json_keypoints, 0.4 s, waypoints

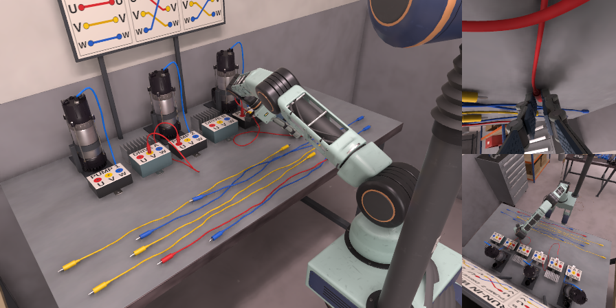R 544 -295 23, -48 -56 -67, 76 -66 1, 11. Base. Camera -204 596 715, 65 -51 -56, -63 -77 -4
{"arm": {"points": [602.1, -226.9, 103.3, 532.6, -284.4, 22.7, 556.0, -304.8, 23.0]}, "base": [0.0, 0.0, 0.000]}

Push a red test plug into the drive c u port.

{"arm": {"points": [605.6, -258.2, 212.9, 560.7, -300.5, 109.5, 573.0, -316.0, 112.4]}, "base": [0.0, 0.2, 0.000]}
